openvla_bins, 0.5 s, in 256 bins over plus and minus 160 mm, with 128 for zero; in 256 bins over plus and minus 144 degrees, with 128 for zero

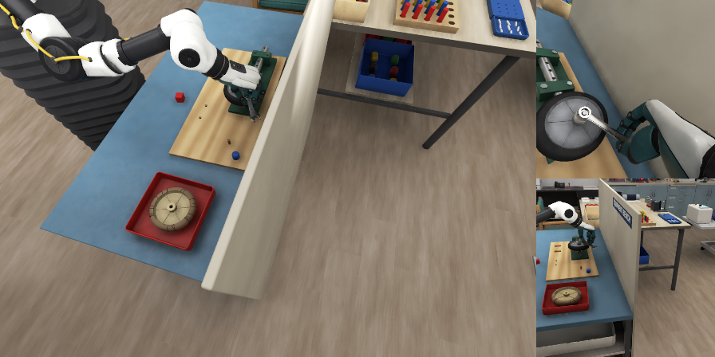R -53 -227 701, 9 47 88, 96 -26 4, 9, tips 15 33 124, 25 56 126, 6 57 126, -10 43 56, -22 41 51. Base. Camera 647, -2 -45 -89

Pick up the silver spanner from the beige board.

128 128 130 128 128 128 0 128 128 128 128 128 128 128 128 128 128 128 128 128 128 128 128 128 128
